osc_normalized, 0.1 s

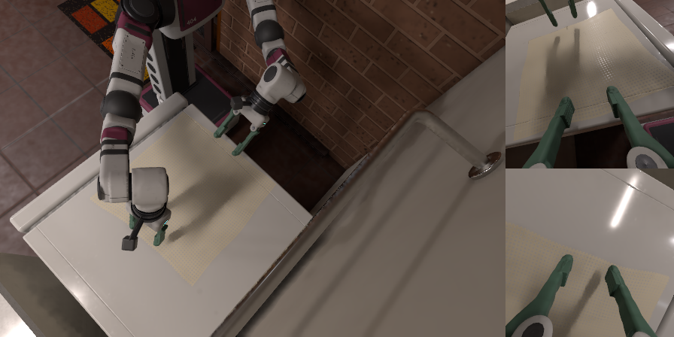R 511 -559 895, 5 -31 -95, -98 -18 0, 55. L 482 -254 896, -2 -76 -65, -100 2 0, 55. Camera 695 -533 1669, -14 33 -93, 72 68 13

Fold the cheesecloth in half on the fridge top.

[-0.001, 0.001, -0.003, 0.000, 0.000, 0.000, -0.10, 0.001, -0.001, -0.003, 0.000, 0.000, 0.000, -0.10]
